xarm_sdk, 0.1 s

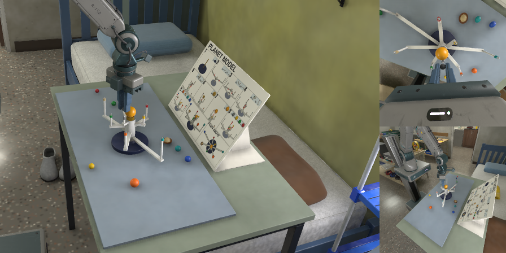R 543 -24 169, -1 0 -100, 57 -82 -1, 13. Base. Camera 327 -1138 865, 31 77 -56, 95 -31 9
arm.set_servo_cartesian([542.6, -24.3, 168.5, -179.7, 0.2, 34.8])
arm.set_gripper_position(103)
base.move(0.0, 0.0, 0.0)

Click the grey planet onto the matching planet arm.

arm.set_servo_cartesian([542.3, -24.5, 166.9, -179.7, 0.2, 34.7])
arm.set_gripper_position(2)
